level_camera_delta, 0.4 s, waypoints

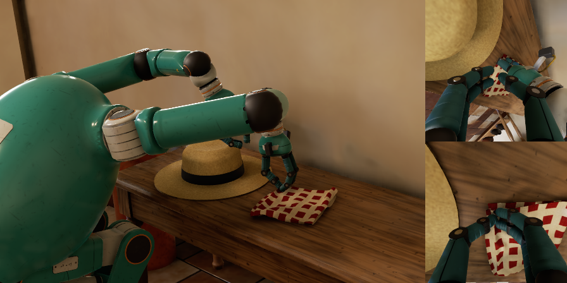R 125 764 1743, 11 99 -6, 87 -13 -47, 0, tips 0 -6 143, 12 7 145, -12 6 145. L 27 642 1782, 44 89 -12, 90 -44 -2, 6, tips 0 12 146, 12 -11 147, -12 -11 147. Camera 1243, -3 34 94, 100 8 0

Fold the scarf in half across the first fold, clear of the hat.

R503497502500500500500t500506498i500494498m500495498 L500500500500500500501t500500499i500500501m500500500
